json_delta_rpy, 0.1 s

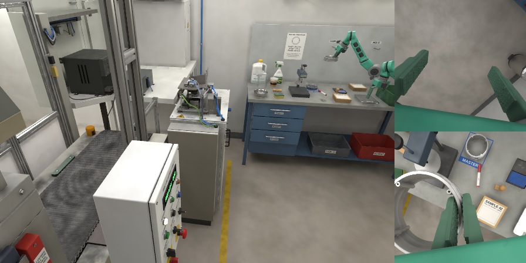R 387 -591 1316, 21 -38 -90, -87 -49 0, 10. L 308 32 1166, 7 -5 -100, -98 -21 -6, 104. Base. Camera 1678 1926 1924, 2 -86 -50, -100 -2 0

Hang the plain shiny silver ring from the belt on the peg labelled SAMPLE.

{"right": {"grip": 0.00}, "base": {"forward": -12.4, "left": -0.7, "turn_left": -0.6}}
